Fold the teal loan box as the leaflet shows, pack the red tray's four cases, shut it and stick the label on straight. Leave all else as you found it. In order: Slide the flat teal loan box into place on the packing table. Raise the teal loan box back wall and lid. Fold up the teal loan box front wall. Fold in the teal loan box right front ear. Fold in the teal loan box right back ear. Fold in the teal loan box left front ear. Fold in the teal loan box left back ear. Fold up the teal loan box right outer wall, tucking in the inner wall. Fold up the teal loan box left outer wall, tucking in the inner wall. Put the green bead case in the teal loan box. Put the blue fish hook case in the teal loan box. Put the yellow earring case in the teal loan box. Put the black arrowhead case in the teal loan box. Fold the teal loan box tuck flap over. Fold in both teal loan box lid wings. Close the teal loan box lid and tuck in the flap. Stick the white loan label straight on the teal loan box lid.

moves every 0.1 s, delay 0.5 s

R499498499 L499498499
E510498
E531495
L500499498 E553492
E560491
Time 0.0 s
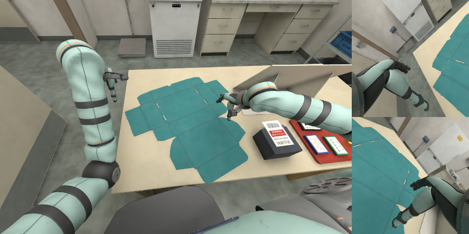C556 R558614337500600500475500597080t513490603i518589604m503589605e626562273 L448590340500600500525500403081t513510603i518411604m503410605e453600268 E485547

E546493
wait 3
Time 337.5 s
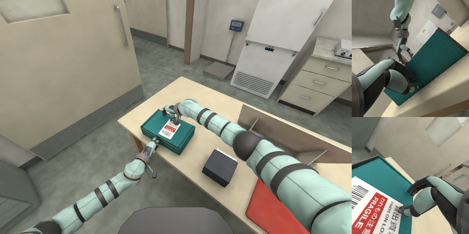C548 R491642377487598513429482568039t511513605i518565605m504566605e556588299 L477658342523574563473567431009t513471604i518450605m503451605e411620247 E500545

R509508492497499497500 L501498499m500499501
R503510497
hold
R500506498t501501500
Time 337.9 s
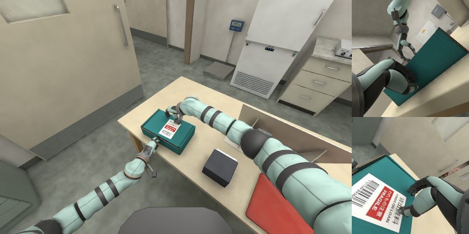C548 R498642372496600505428494569039t512513605i518565605m504566605e564588299 L477658342524574562473567431009t513471604i518450605m504451605e411620248 E500545

R497506493 Lm500500499
R493506486t503500500
R490506482t506499501
R489506480t508498501
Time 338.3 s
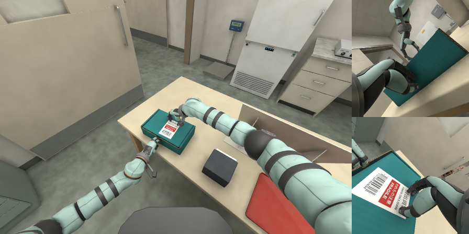C548 R500644370499600502427498568039t511513604i518565605m504566605e564588300 L477658343524574562473567431009t513471604i518450605m504450606e411620249 E500545

R488506479t509498502m500500501
R487506479t510498502
R487506479 Lm499498501
R487506478t511498501
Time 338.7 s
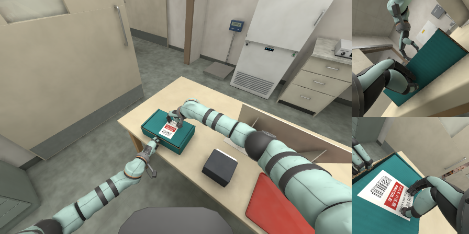C548 R497644366499600502427498568038t507515603i518565605m503565605e566590298 L477658342524574562473567431008t513471604i518450605m504451605e411620248 E500545

R487506479t510498501
R488507481t510498500
R493506487t510498500 L500499500
R498505494
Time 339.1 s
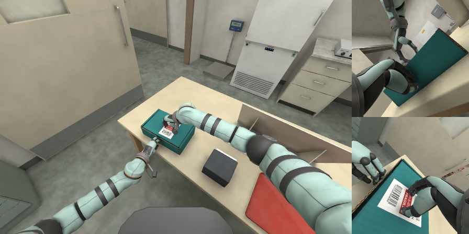C548 R492645358499600502427498568038t510514605i518565605m503565605e567593297 L477658343524574562473567431009t513471604i518450605m504451605e411620248 E500545

R502497500
R504487503t505497500i500501500m500501499 L498498499t500503500i500497500m500495501
R509474499t498499500m500501499 L490491493
R514468490t494498500i500503500m500503500 L480483489m501495500
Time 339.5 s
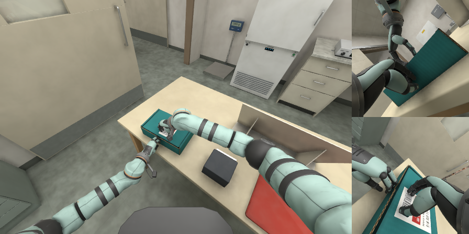C548 R487645351499600502427498568039t514513605i518565605m503565605e566595295 L477658343524574562473567431009t513471604i518450605m503450605e411620248 E500545

R521471481t493495500i500506500m500506500 L474479500t500507500i500493500m501494499
R526477474t495498500i500503500m500503500 L471478515t500503500i500497500m500499499e476482512
R529482471t498494500i500507500m500507500 L470478523t500507500i500493500m500495500e477480518
R531483471t499498500i500503500m500502500 L470478524t500503500i500497500m500499500e479480518
